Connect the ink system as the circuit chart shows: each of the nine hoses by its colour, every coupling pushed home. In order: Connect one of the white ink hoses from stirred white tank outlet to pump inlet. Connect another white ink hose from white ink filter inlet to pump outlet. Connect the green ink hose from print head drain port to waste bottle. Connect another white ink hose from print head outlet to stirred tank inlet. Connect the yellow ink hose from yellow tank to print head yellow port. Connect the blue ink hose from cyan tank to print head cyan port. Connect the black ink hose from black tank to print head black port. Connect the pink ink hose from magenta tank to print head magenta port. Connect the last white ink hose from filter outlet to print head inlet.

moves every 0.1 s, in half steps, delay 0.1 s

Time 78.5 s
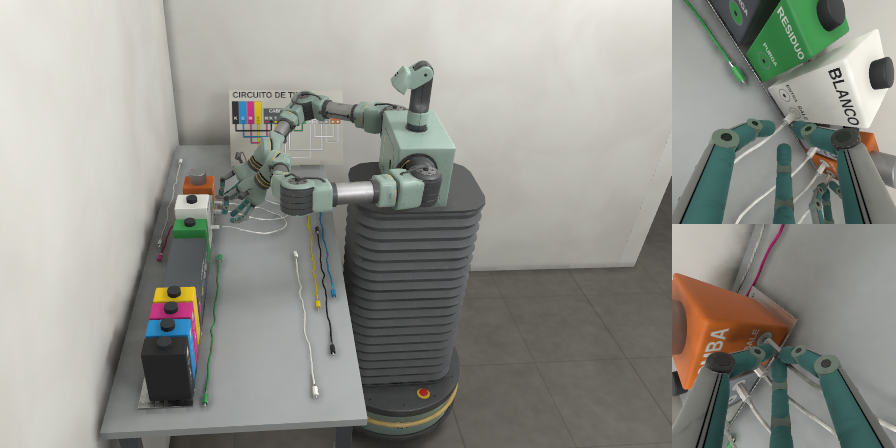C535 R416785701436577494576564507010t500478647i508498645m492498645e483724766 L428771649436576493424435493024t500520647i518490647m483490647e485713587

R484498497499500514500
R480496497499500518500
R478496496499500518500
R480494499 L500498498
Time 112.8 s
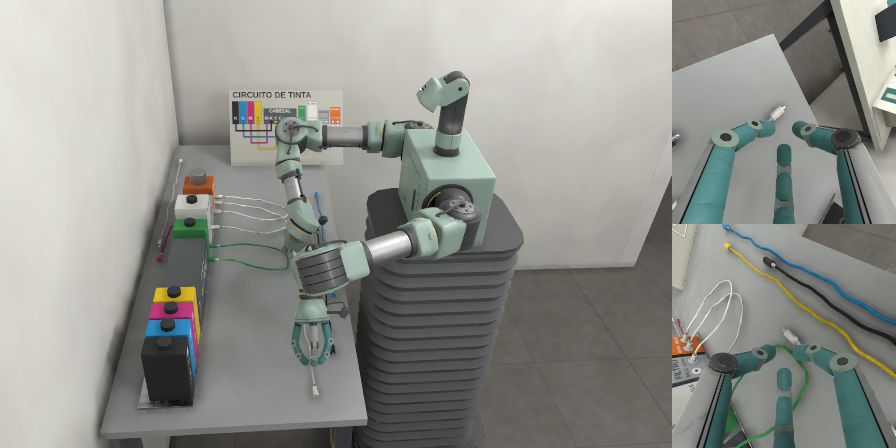C535 R482782622491576564512565425024t500480647i518511646m483510646e478697641 L499782503508577436510436424024t500520647i518490646m482490647e503695485

L502498502
hold
hold
hold
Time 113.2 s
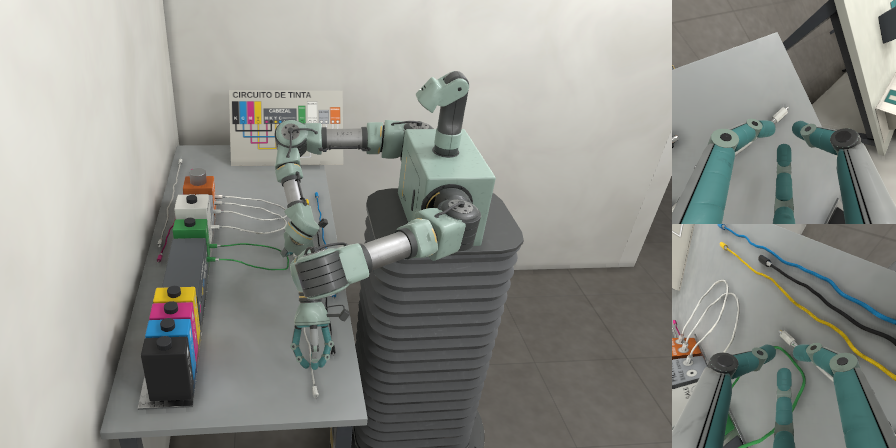C535 R482782622490576564512564425024t500480647i518511646m483510646e478697641 L499782503509577436510436424024t500520647i518490646m482490647e503696485

hold
R500498504 L500496504
L502496506
hold
hold
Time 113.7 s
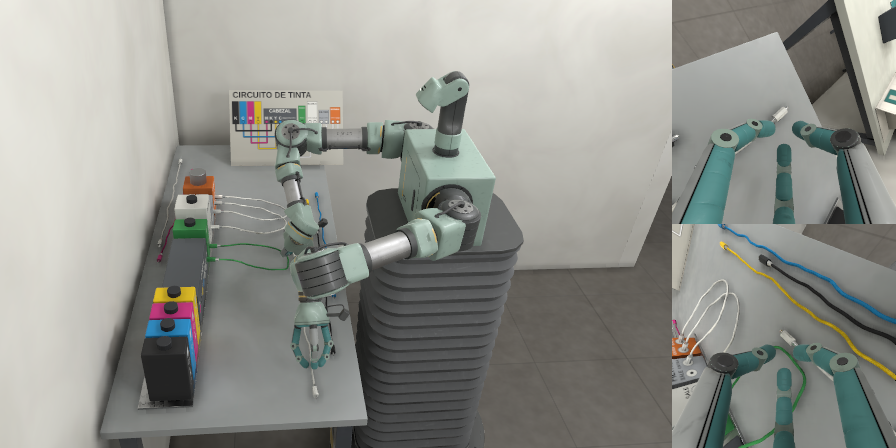C535 R482782622490576564512564424024t500480647i518511646m483510646e478698642 L499782504509577436510436424024t500520647i518490646m482490647e503695485

R502498502
hold
R502502502 L502502498
R505516508 L503514488
R507532515 L506530478
R509542519 L506540472
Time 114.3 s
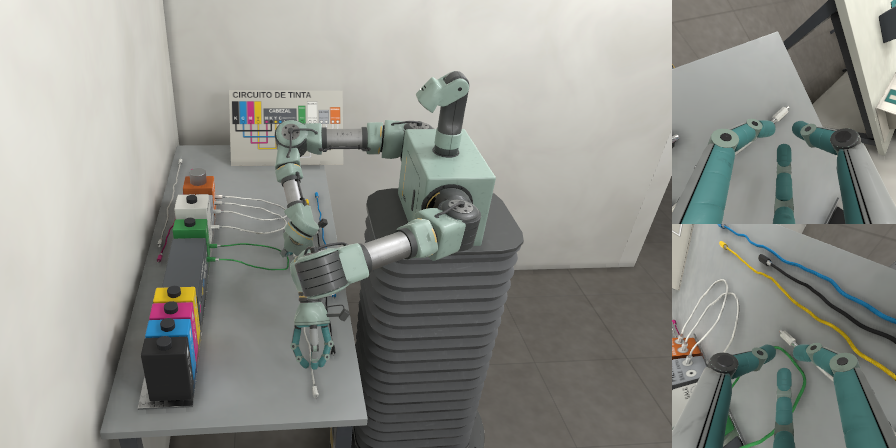C535 R482785623490576564512564425024t500480647i518511646m483510646e478700642 L499784502509577436510436424024t500520647i518490646m482490647e504697484

R509546519 L506544474
R507544515 L505536482
R503538512 L505528490
R497524510 L504518498
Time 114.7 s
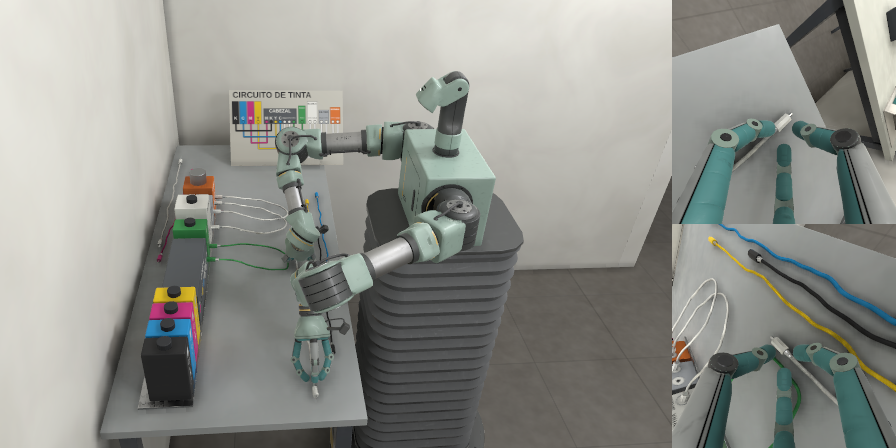C535 R483792625491576564512565425024t500480647i518511646m483510646e479706644 L500791498509577436510436424024t500520647i518490646m482490647e506703481

R493512512 L504514500
R493504510 L502512502
R495506510 L502512502
R497510508 L502514502
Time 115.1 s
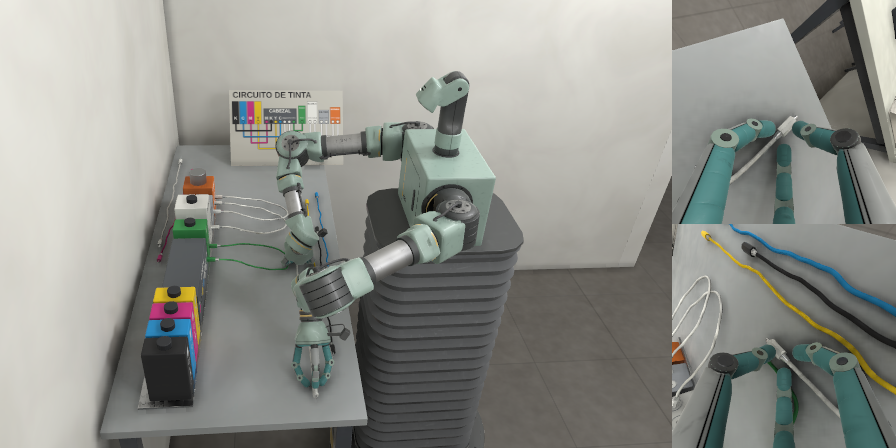C535 R482794627490576564512564425023t500480647i518510646m483510646e479708645 L500794498509577436510436424024t500520647i518490646m482490647e506706482

R500512506i499501501 L502514502
Rm498502502 Lm500498501
Li500496502
R500506506500500500500i501505502m498504503 Lm500495502
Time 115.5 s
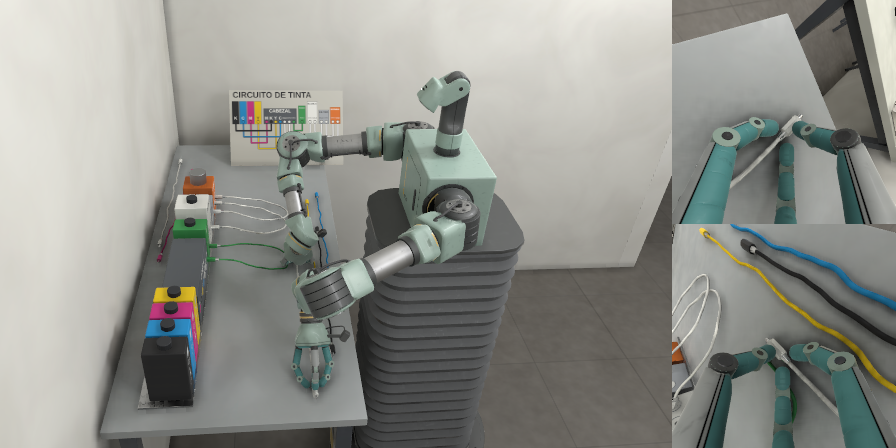C535 R481795627490577563512564424020t500480647i516506645m484506645e479709646 L500795499508577436510436424021t500520647i517495645m483495645e506707482

Ri501506502m497505503 Li500494502m499494502
Ri501507502m497506503 Li501493503m499493503
R502506506i502508502m496507503 Li488502499m512502499
Ri502509503m495508504 Li482505492m518506492
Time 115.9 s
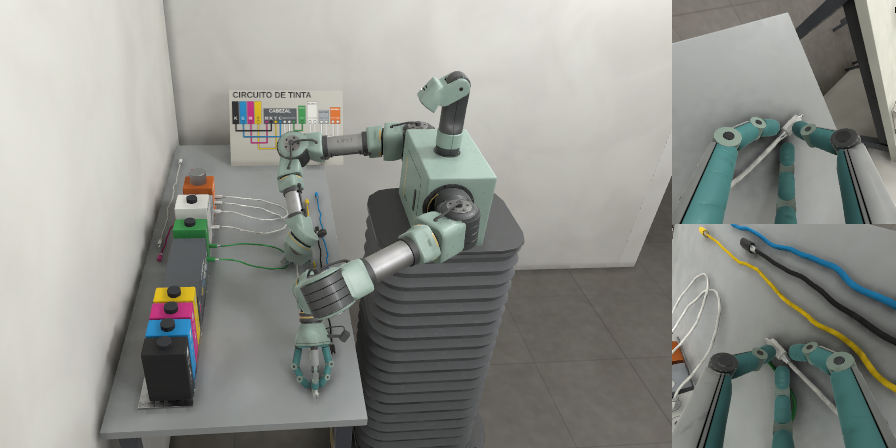C535 R481795627490577563512564424019t500480647i516506645m485506645e479709646 L500795499508577436510436424019t500519647i516496646m484495645e506707482

Ri502510503m495509504 Li484505492m516505492
Rm494509504 Li492501496m508501496
Ri502511503m494510504 Li491500497m509500497
Ri502512503m493511504
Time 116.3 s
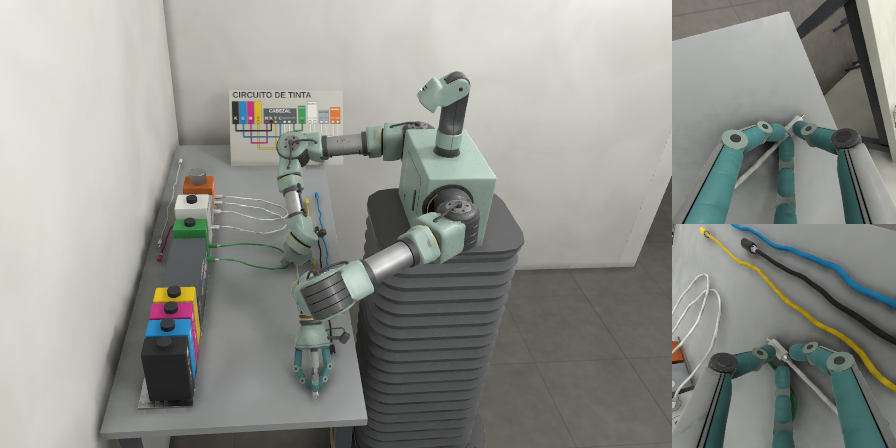C535 R481795627490577563512564424020t500480647i516507646m485507645e479709646 L500796498509577436510436424010t500520647i509498643m491498643e506707482

L502500502i490500497m510501497
Ri503513503m492511504
Rm492512504
Ri503513503m491512504
Ri504514503m491513504
Rm490513504
Ri504515504m490513505
Rm490513505
Ri489495499m509496500
Ri483491492m516491492
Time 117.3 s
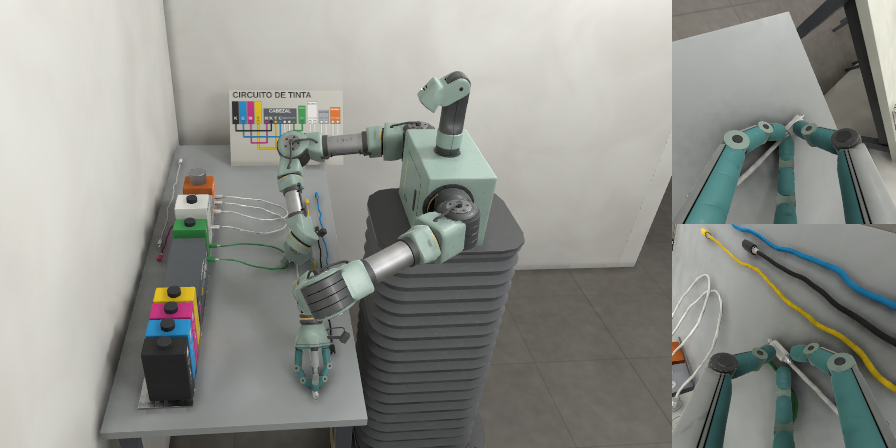C535 R481795627490577564512564424020t500480647i515508646m485508646e479708646 L500796498508577436510436424009t500520647i509499644m491499644e506707482

Ri484492491
Ri492497495m509497495
Ri491500497m509500497
Rt500499500i490499497m509500497
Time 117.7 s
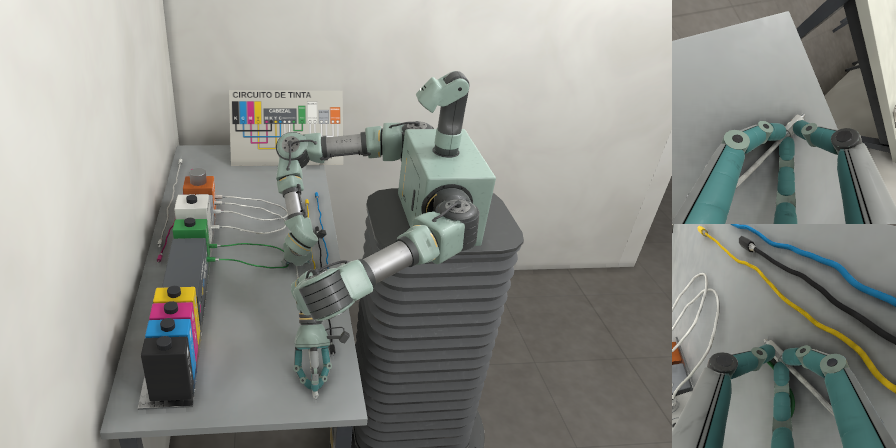C535 R481796627490577563512564424010t500480647i509502644m491502644e479709646 L500796498509577436510436424010t500521647i509499644m492499644e506707482

Ri489498496
hold
Ri489497495m511498495
Ri488496494m512497494
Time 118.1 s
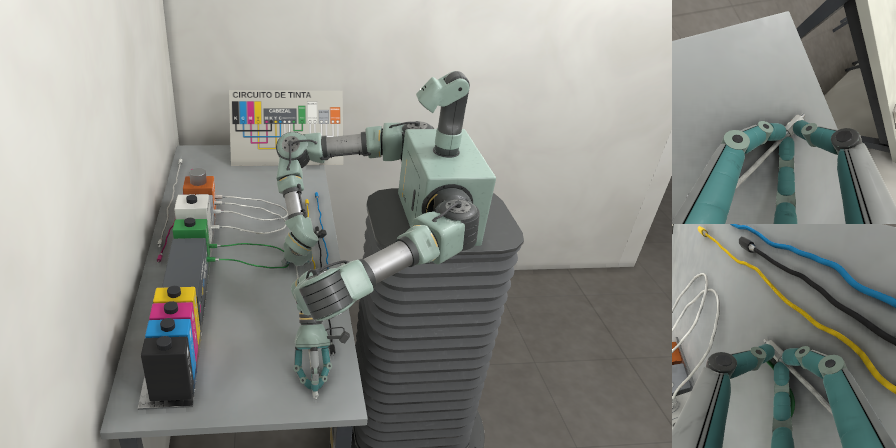C535 R481796627490577563512564424010t500479647i508502644m490502644e479709646 L500796498508577436510436424010t500521647i509499644m491499644e506707482

Ri487495493m513496494
Rm514495493
Ri486495493m514495493
Rm514495493
R502494502 L502496500
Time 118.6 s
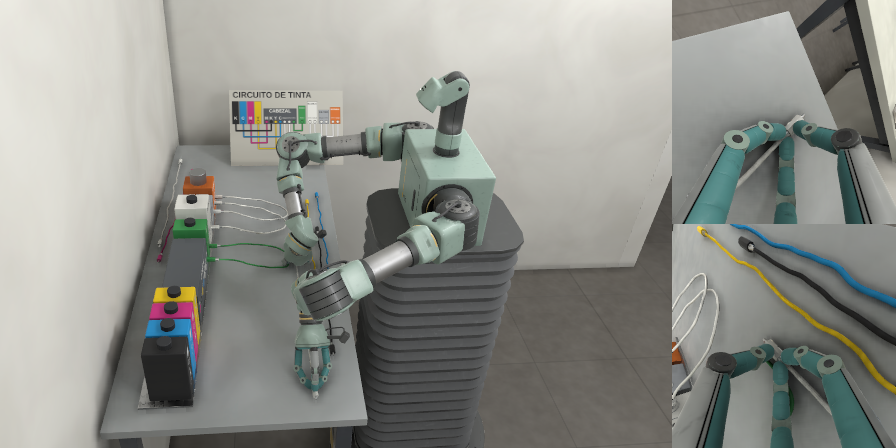C535 R481796627490577563512564424010t500478647i507500644m490500644e479709646 L500796499509577436510436424010t500521647i509499644m491499644e506707482

R500478502e499492508 L502478504
R496458504500496500500e497474510 L495456512500504500500
R481442515500484500500 L480438529500516500500i489502495m510502495
R468436528500472500500i486496492m514495492 L465434544500530500500i487503494m512503494
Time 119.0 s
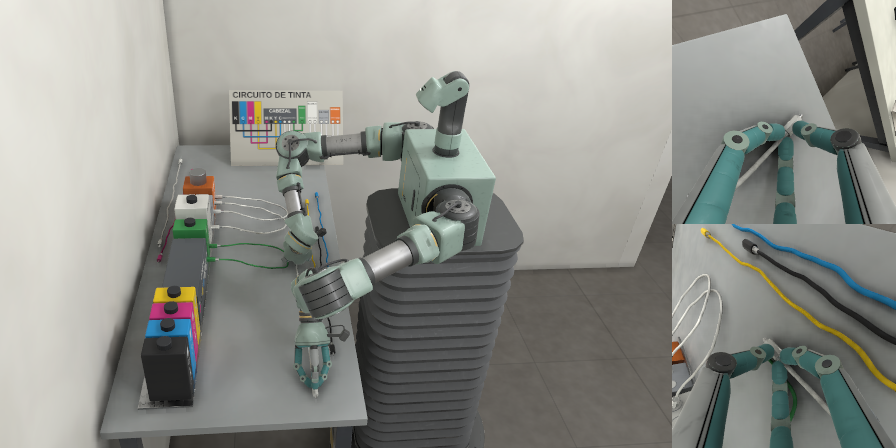C535 R480791628489577563514564425010t500478647i507499644m490499644e479706648 L499791500507577436508436424009t500520647i509498645m491498645e505703483

R455440541500462500500i485495492 L454440559500540500500i486503494m513504494e473466540
R448446546500458500500m515495492 L447446566498544500500i486503493m514504493e473474542
R446454546500458500500 L443452570498546500500i486503493
R447456544500456502500m515496493 L441454570498546500500
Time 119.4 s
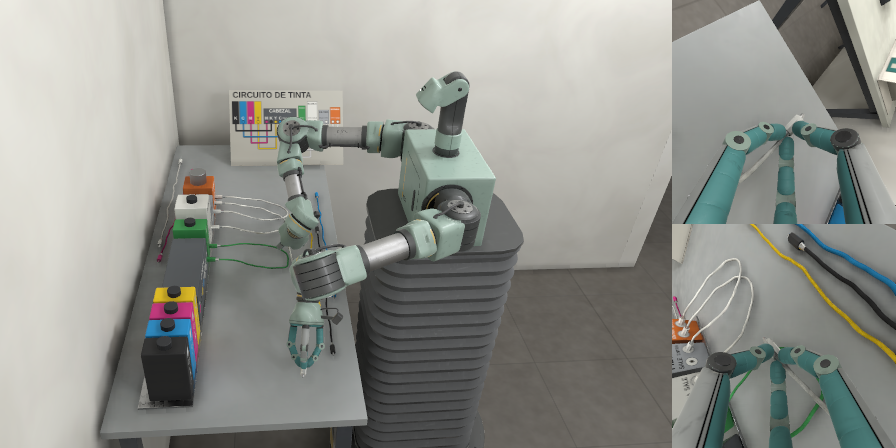C535 R471782635474577559532564430011t500478647i507497644m490497644e480699659 L489782510491577436489436424009t500520647i509499645m491499645e500697490

R449464538500456502500 L443464572500546500500
R449472536500456502500 L442472574500546500500
R449480532500458500500 L442480578500546502500
R452486531500458500500e536534585 L440486580500546502500e485524535
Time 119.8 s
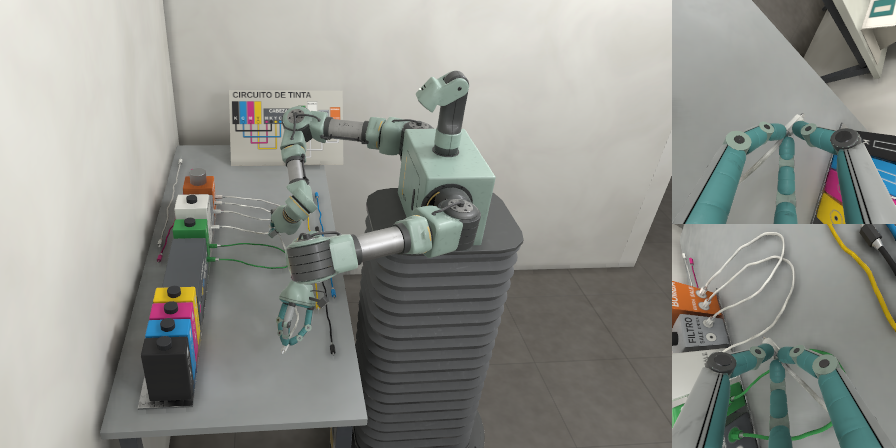C535 R461777641460577550548564440011t500478648i507496645m491496645e484699674 L478777523475577441469436430009t500520647i508499645m491499645e496695498

R452490527500456500500 L440490584502546500500
R450494524500456502500 L440494584502546500500
R450496520500456502500 L439496588500548500500
R453496519500456502500 L439496592500548502500
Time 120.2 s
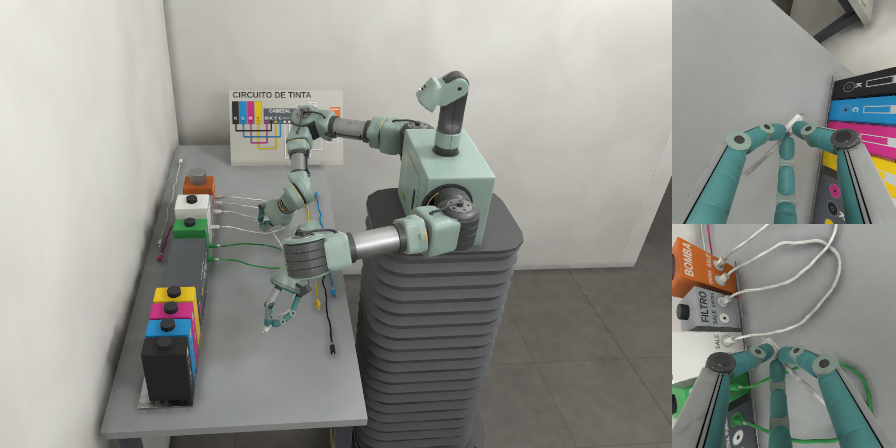C535 R453776644450577540561563452011t500478647i507496645m491496645e491705687 L468776536462577449453436439008t500520647i508499645m491499645e494700504

R453496513500456502500 L439496596500548502500
R453496511500456502500 L439498598502546502500
R451500506502456502500 L439500600502546502500
R454504503500456500500 L438506604502546500500
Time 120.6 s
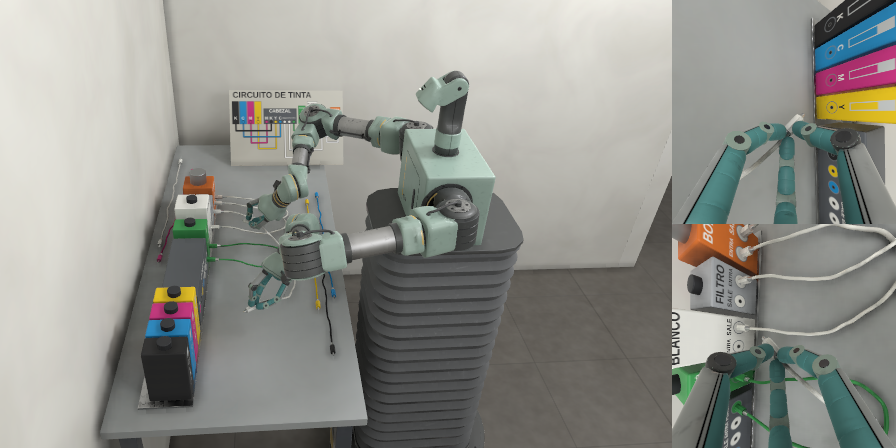C535 R444776647442577526570564469011t500478647i507496644m491496645e497706696 L457776553449577461438436454008t500520647i508499645m491499645e492706511

R456512499500456500500 L438514606502546500500
R456518497500456502500 L436522608502546500500
R456524493500456502500 L438528608502546502500
R458526493500458502500 L440530606502544502500
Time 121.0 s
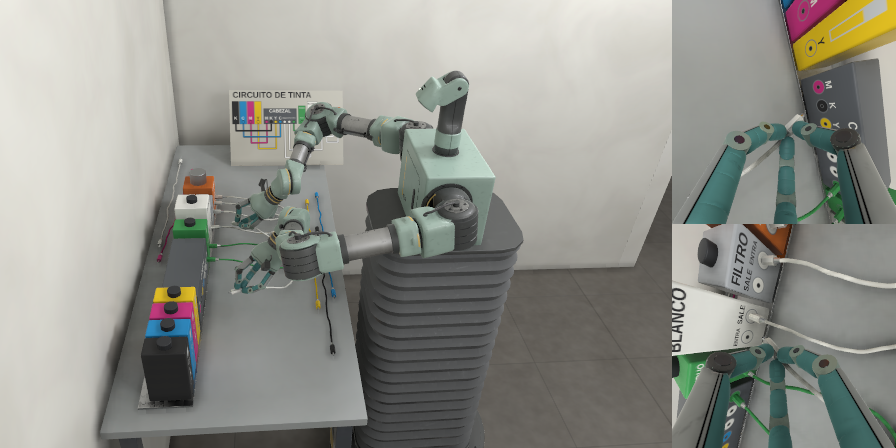C535 R435779646436577508576564490011t500478647i507496644m491496645e501708700 L444779574440577478427436475008t500520647i508499645m492499645e492714521

R461528491500462500500i485497492 L440528602502542502500
R461524489500466500500i485496492m515495492 L441526590502536502500
R459516489500476500500i485495491 L443518560502526502500
R459508491m515495492 L452510529
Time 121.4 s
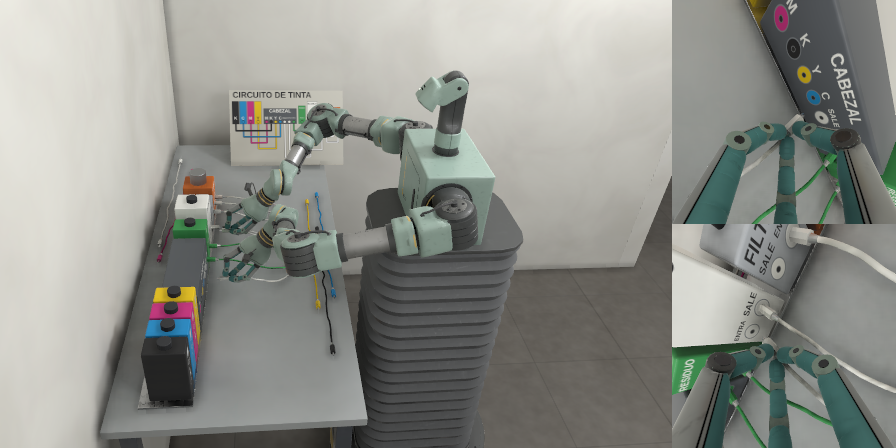C535 R429784645436577496577564505011t500478647i507495644m491495645e501709700 L434784589437577490424436489008t500520647i508499645m492499645e492718531

R472500494 L469500506
R486496495i485496492 L488498499502502500500
hold
hold
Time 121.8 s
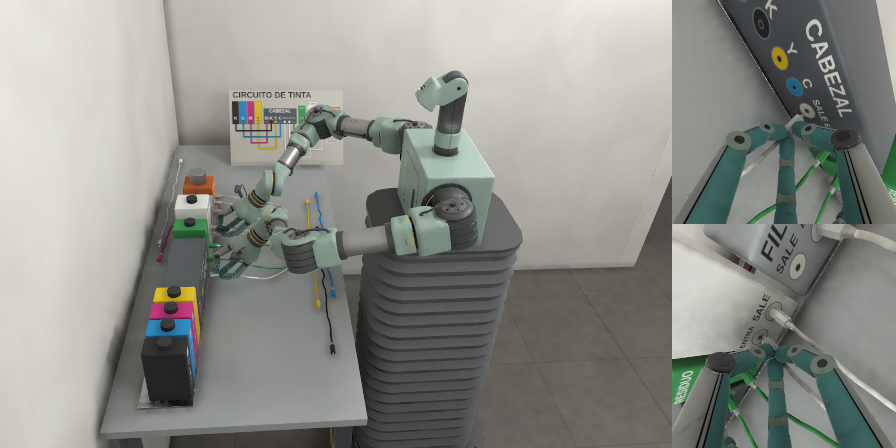C535 R424785644436577494577564507013t500478648i507493644m491493645e499709698 L429785592436577494424436492008t500520647i508499645m492499645e492719533

hold
hold
hold
R504498496 L502498496
L504498494
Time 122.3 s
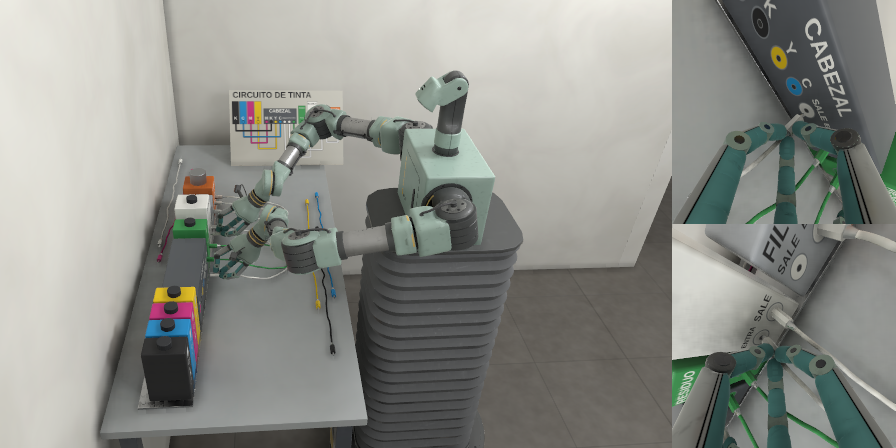C535 R424785644436577494576564507013t500478648i507493644m491493645e499709698 L429785592436577494424436492008t500520647i508499645m492499645e492719533

hold
hold
hold
R502496496 L502496498
R500494496 L496494500
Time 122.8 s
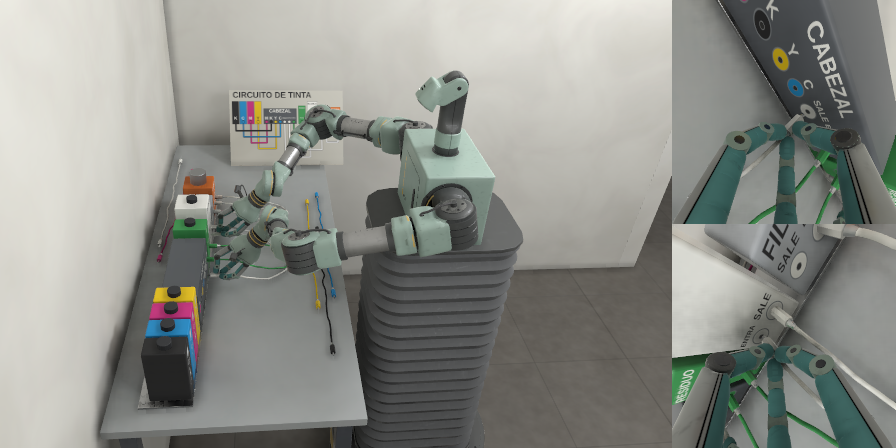C535 R424785643436577494576564507013t500478648i506493644m491493645e499709698 L429785591436577494424436492008t500520647i508499645m492499645e492719532

R496490496 L488492499
R492490495 L482492499
R490492495 L482494497
R492496497 L488494497
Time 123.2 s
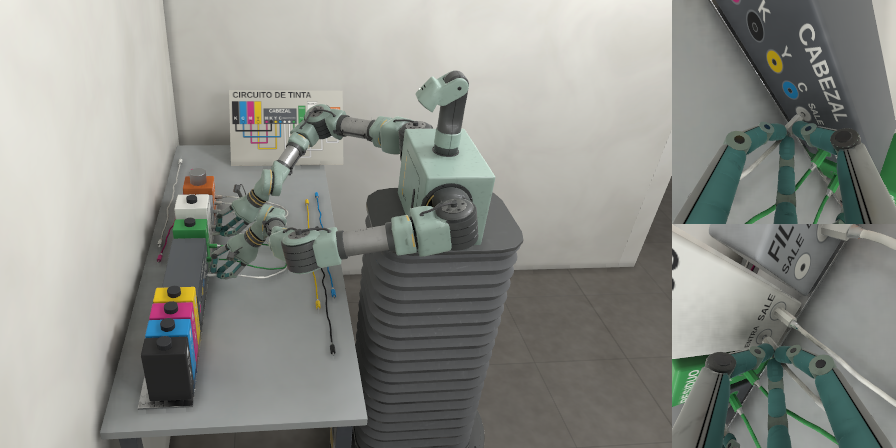C535 R423784643436577494577564507013t500478647i506493644m491493645e499708698 L427784592436577494424436492008t500520647i508499645m492499645e492718533

Rm515496492
Ri485495492m515495492 L494496496
Ri485495491
Ri485494491
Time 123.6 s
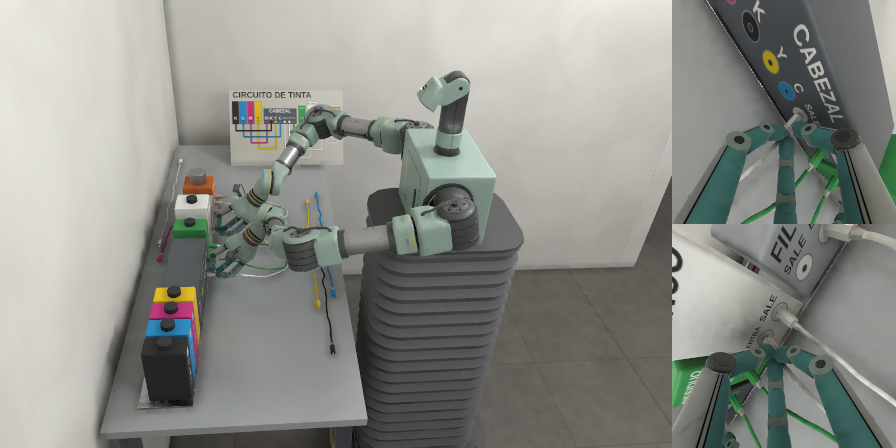C535 R423784643436577494577564507013t500478647i506493644m491492644e498708697 L426784592436577494424436492008t500520647i508499645m492499645e492718534

Rm516495491
R496498498i485494491
R494500498500500504500 L494498494500500504500
R490504499499500512500 L489498491497500512500
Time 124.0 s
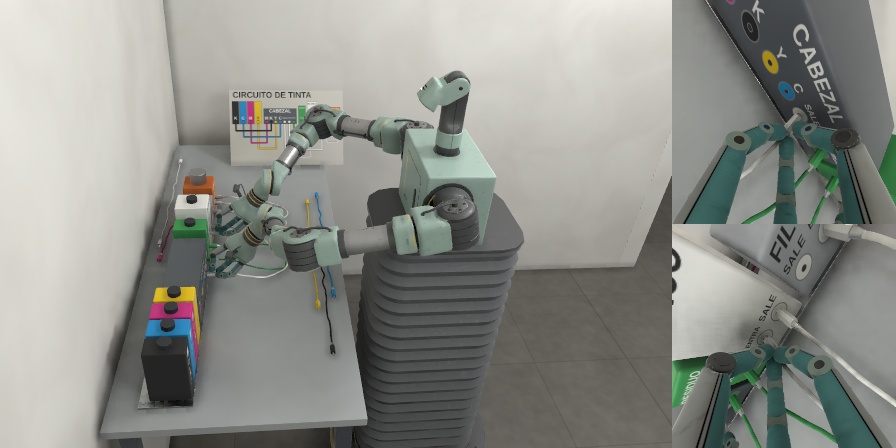C535 R423784643436577494576564507013t500478647i505492644m491492645e498708697 L426784592436577494424436492008t500520647i508499645m492499645e492718534

R486508501499500516500 L483500489497500516500
R480508501499500518500 L479500486497500518500
R480506501499500514500 L477500488499500514500
R480502499499500510500 L479500488
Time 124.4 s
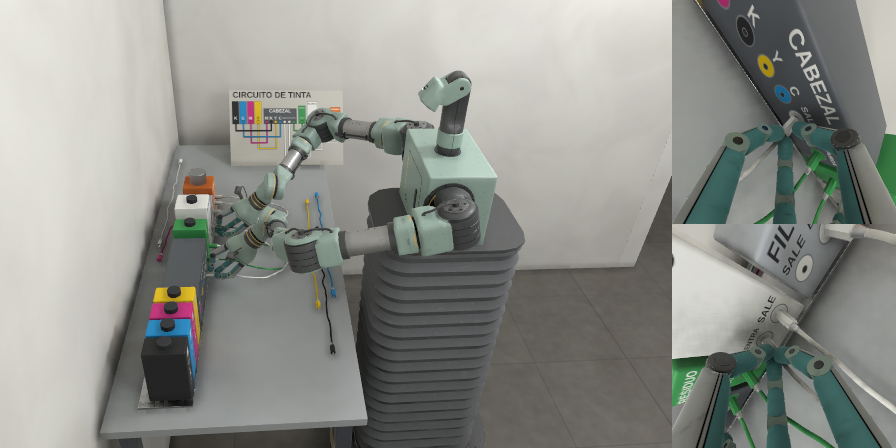C535 R421785643430571493571570507013t500478647i505492645m491492645e500713698 L424784591430571493429430493009t500520647i508496645m492497645e492720534

hold
hold
hold
R502494500t500503499i512515501m491517502 L503496492i511494501m490493501
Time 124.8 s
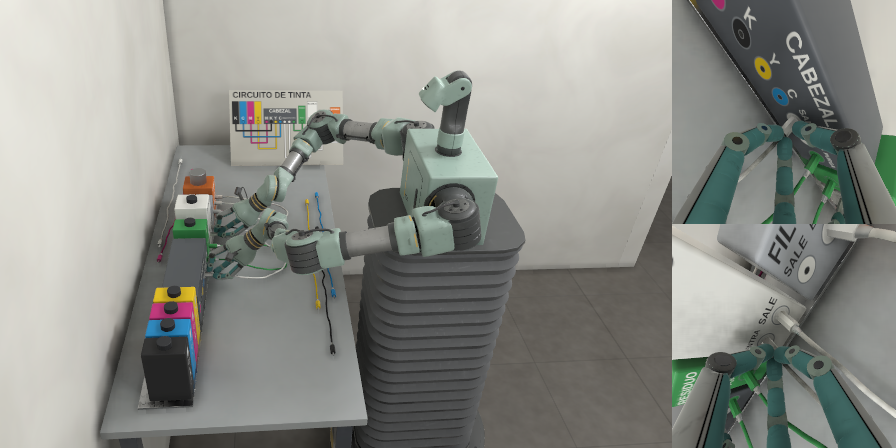C535 R421786643429570493570571507013t500478647i505492645m491492645e500713698 L424784591429571494430429493009t500520647i508495646m492496645e492720534

R518488501500500498500i518520502m487521502 L517490493i512493501m488492501
R534464502500500494500i520521501m485522501 L532470496500498496500i514492501m487491501
R546436503501500488500t500500499i510513502m490516501 L546444501501500490500i506496501
R550414504501500486500t500499500i504507500m499503500 L550422504501500486500i500500501m499499501
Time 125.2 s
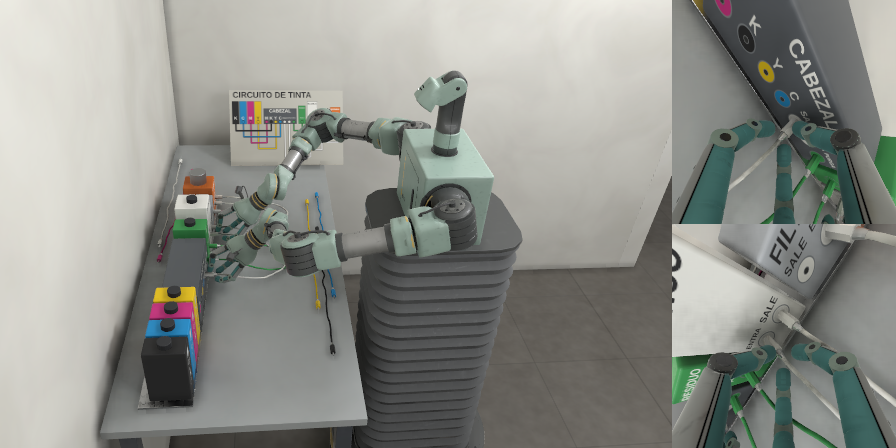C535 R425779644432573493572569507031t500481646i522513646m478515646e502710701 L428779591431573493428431493029t500520647i520488646m479488646e492718531

R546416503501500486500i497500501m504497501 L546422503501500486500m502502500
R532444500503500488500i496497500 L532446500501500488500m504502500
R514472499i496496500m503496500
Ri497497500
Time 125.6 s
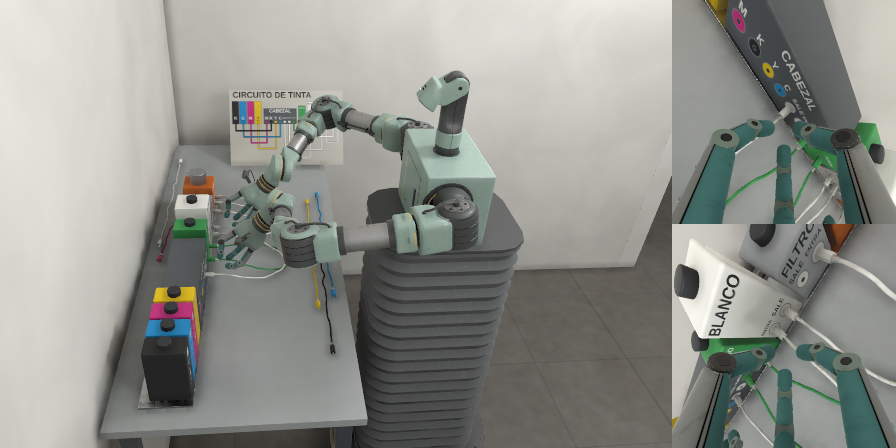C535 R431771644436577494576564508025t500480646i518511646m482511647e503702704 L433771591436577494424436493024t500520647i518490647m483489646e490711528

R500498498500500500500
hold
hold
hold
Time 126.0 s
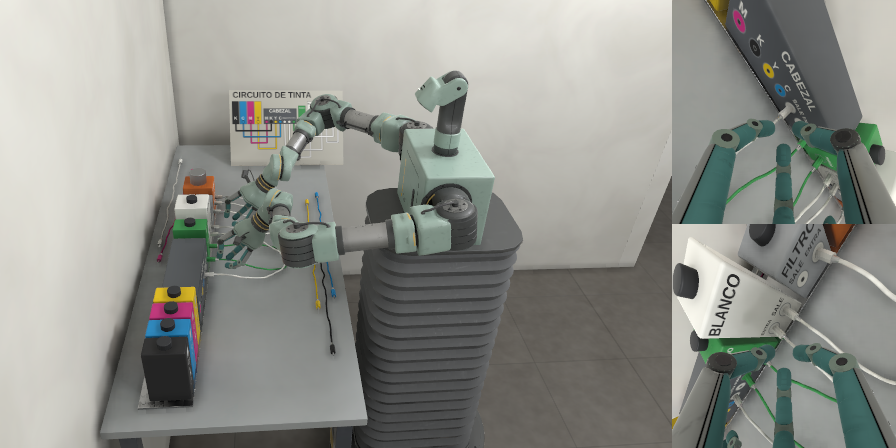C535 R430771645436577494576564508024t500480647i517510647m483510647e504702704 L433771591436577494424436493024t500520647i518490647m483490646e490710529

hold
hold
R500496496
hold
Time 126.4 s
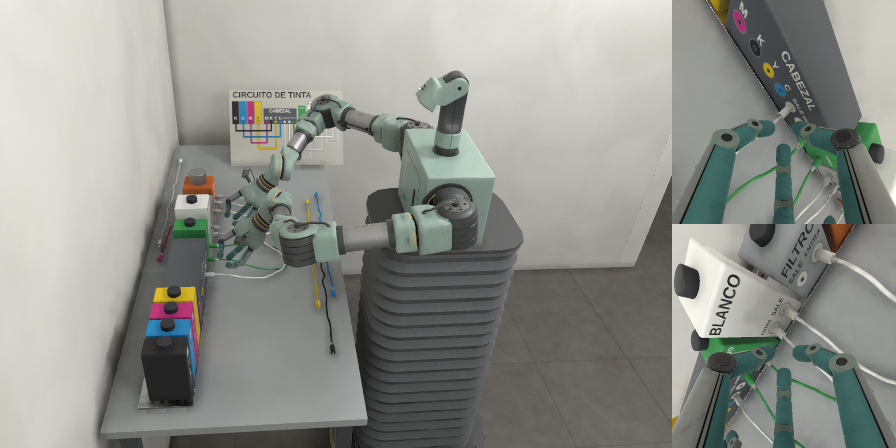C535 R430771644436577494576564508024t500480647i517510647m483510647e503702704 L433771591436577494424436493024t500520647i518490647m483490646e490710529

R502494498
hold
hold
hold
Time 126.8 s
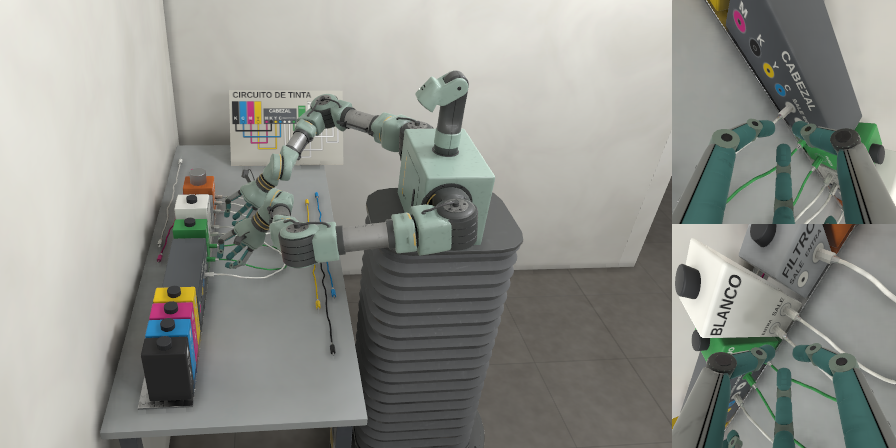C535 R430771644436577494576564508024t500480647i517510647m483510647e504702704 L433771591436577494424436493024t500520647i518490647m483490646e490710529

B500496500
B500486500
B501472501
B501460501
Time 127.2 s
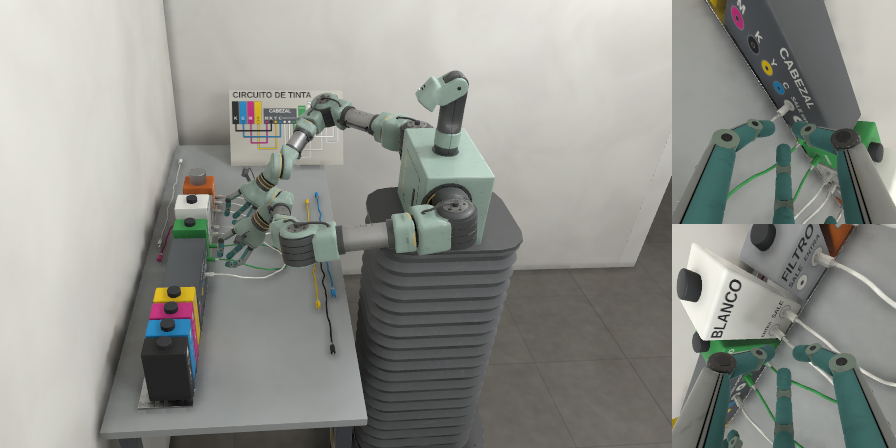C535 R430770648436577494576564508024t500480647i517510646m483510647e503702710 L433771595436577494424436492024t500520647i518490647m483490646e490710534

B501456500
B501459499
B501470500
B501485500
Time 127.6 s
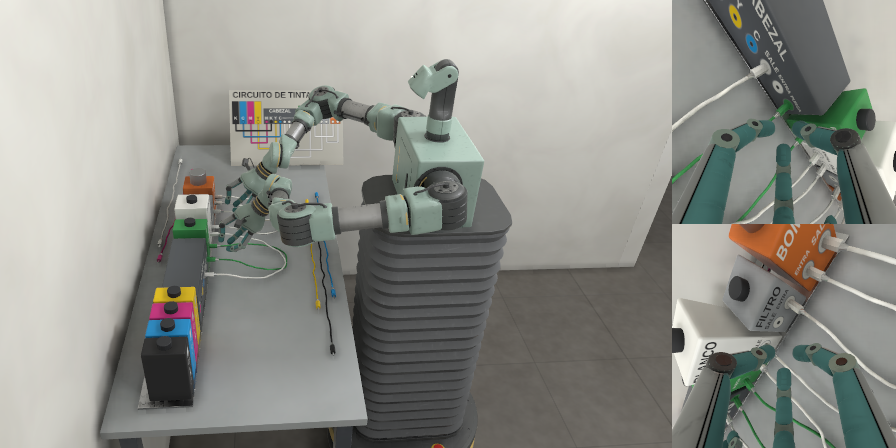C535 R427771668436577493576564507024t500480647i517510647m483510647e501702726 L430771615436577493424436493024t500520647i518490647m483490646e488710550

hold
hold
hold
hold
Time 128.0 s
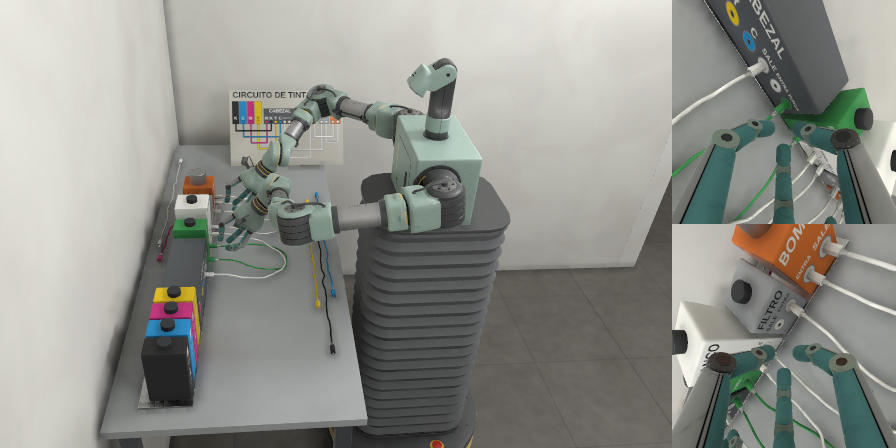C535 R427770664436577494576564508024t500480647i517510647m483510647e500702726 L430771611436577494424436492024t500520647i518490647m483490646e488710550

hold
hold
hold
hold
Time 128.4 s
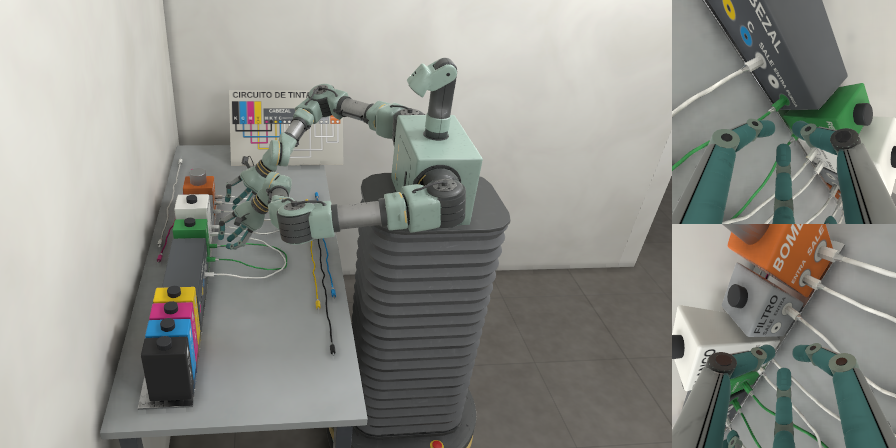C535 R427771668436577493576564507024t500480647i517510647m483510647e501702727 L430771614436577494424436493024t500520647i518490647m483490646e487710551

hold
hold
hold
hold
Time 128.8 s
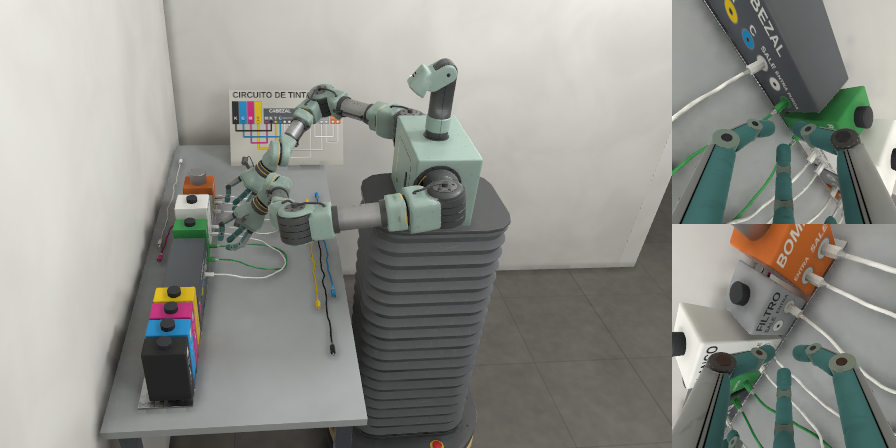C535 R427770666436577494576564508024t500480647i517510647m483510647e500702727 L430771613436577494424436493024t500520647i518490647m483490646e487710551

R521496518500514500500 L525496484500486500500
R540494535500528500500 L549494464500472500500
R555492548500540500500 L568492447500460500500
R560490557500544500500 L575490441500454500500
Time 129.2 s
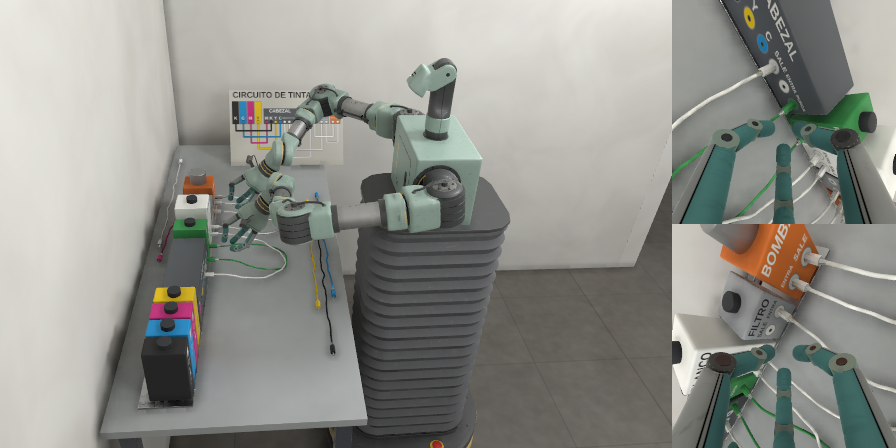C535 R432770672436577502577564498024t500480647i517510646m483510647e503702729 L436771609437577486425436483024t500520647i518490647m483490646e487710549

R562492557500546500500 L576492443500452500500
R562492555502548500500 L576492447500452500500
R560494551502548500500 L576494451498452500500
R561496549502548500500 L575494455498450500500
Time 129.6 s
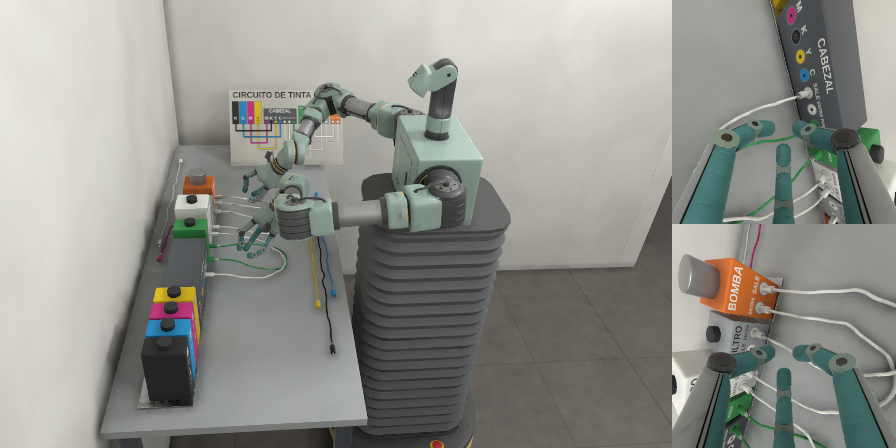C535 R442769682439577519573564477024t500480647i517510646m483510647e506702732 L449770599443577470433436463024t500520647i518490647m483490646e487705550

R563496545500548500500 L577496458498450500500
R565498543500548500500 L577496462500450500500
R563496539500548500500 L577496464500450500500
R563496537502548500500 L577496468500450498500
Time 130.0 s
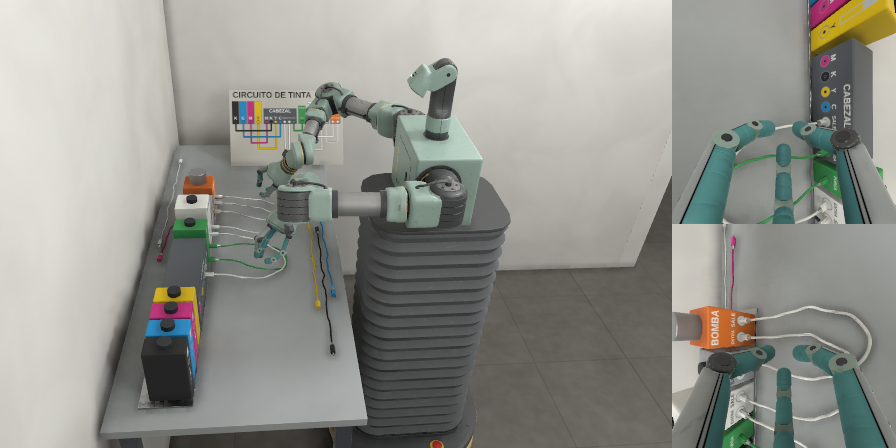C535 R453769690446577535564564457024t500480647i517510646m483510647e507702733 L462770592454576455446436446024t500520647i518490647m483490646e486695555

R562496533502548500500 L576498470500450498500
R564498529500548498500 L574498473500452498500
R564498527500550498500e483478487 L572498475498452500500
R564498525500550500500 L574500479498452500500
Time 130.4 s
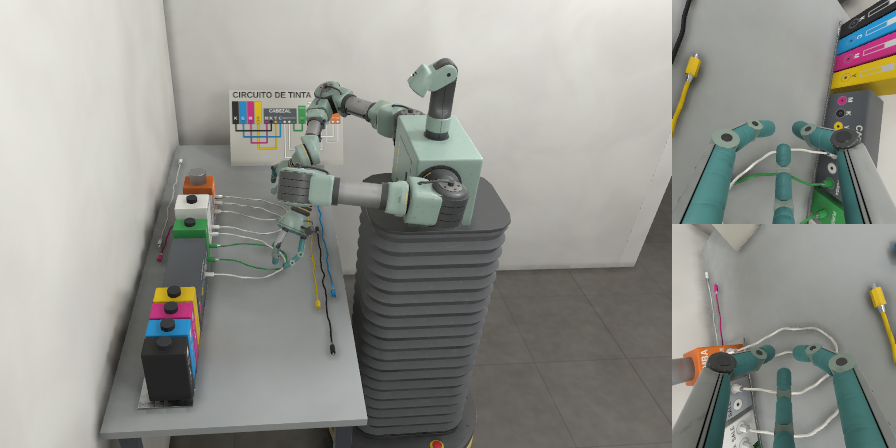C535 R464770697459577549550564441024t500480647i517510646m483510647e505700731 L475770588469577444463436433024t500520647i518490647m483490646e487688561

R565502521502548500500 L572502481500452500500
R567508519502548500500 L571508483500452498500e503494518
R567516515500548498500 L569514487500452498500e501502512
R567520513500548500500 L569520489500452498500e501514516
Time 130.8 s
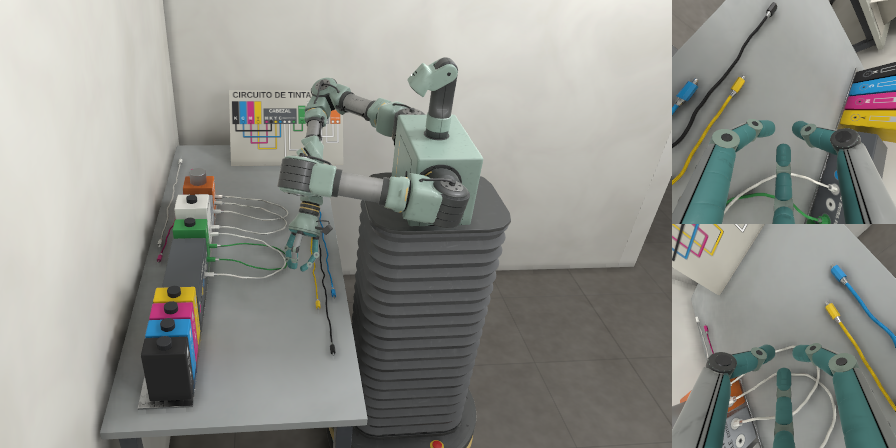C535 R477772701476577559529564429024t500480647i517510646m483510647e502697729 L489772584488577437486436425024t500520647i518490647m483490646e487685565

R567524511500548500500 L569526493500452500500e499518512
R566530509500546500500 L567532495500454500500
R550542504500536500500 L552544496500464500500
R532550500500522500500 L532552496500478500500
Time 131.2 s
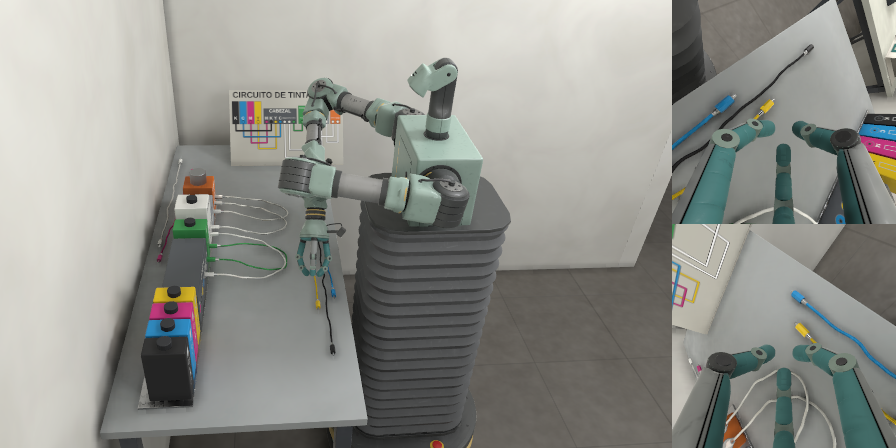C535 R487778703491577563510564424024t500480647i517510646m483510647e500698726 L499778584504576436505435424024t500520647i518490647m483490646e487688567

R514540499500510500500 L516542497
R506520498
hold
R504498498500500500500
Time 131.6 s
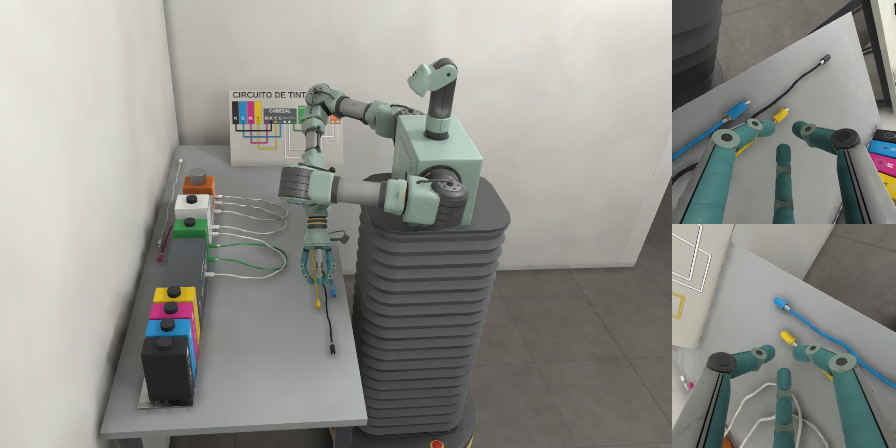C535 R488782703493577564508564424024t500480647i517510646m483510647e499701725 L500782584506576436507435424024t500520647i518490647m483490646e487693568

hold
R502500498 L502500498
R499512508500502500500 L498514494500498500500
R499528518 L495532488
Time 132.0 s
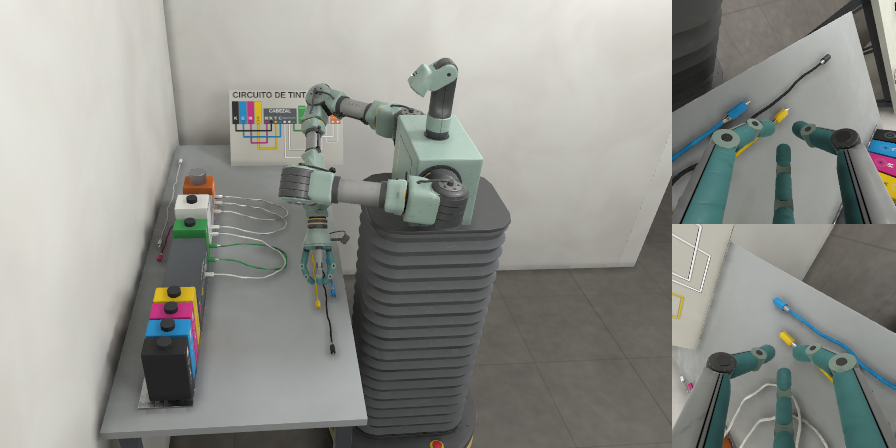C535 R488783703493577564508564424024t500480647i517510646m483510647e499702725 L500783583506576436507435424024t500520647i518490647m483490646e487694568

R500540526500504500500 L493544483500496500500
R500544526 L493548483
R501536518500502500500 L497544488
R501528508 L501540490e501542486
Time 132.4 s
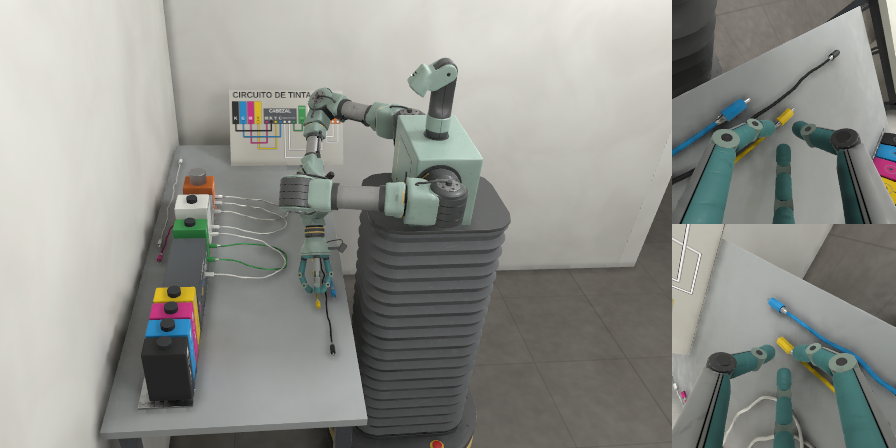C535 R487790708495577564507564424024t500480647i517510646m483510647e502707728 L499791581507576436508435424024t500520647i518490647m483490646e487701566

R502518500 L507526488
R504514498 L511514487
R502510498 L511506489
R502512498 L509506491i500499500
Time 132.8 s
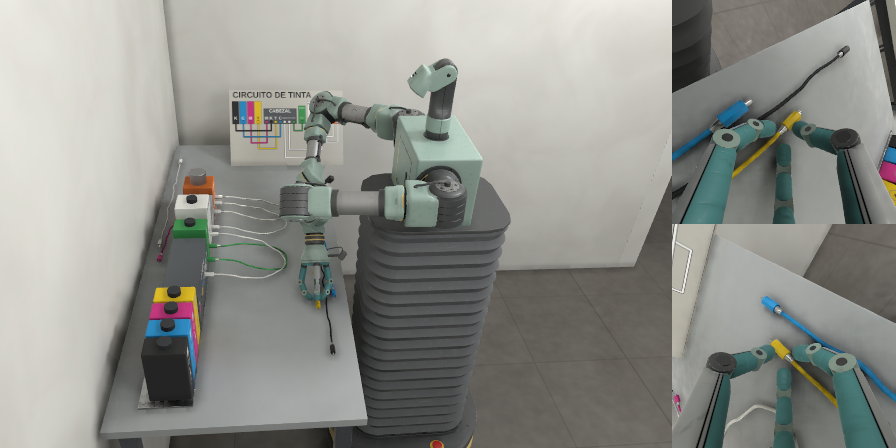C535 R487794708495577564507564423024t500480647i517510646m483510647e502709727 L500795580507576436508435424022t500520647i516491646m483491646e487704564

R502514498 L507510492
R502514498 L505512492m499498501
Li502497501
Ri501504502m500504502 Li503495502m498496502
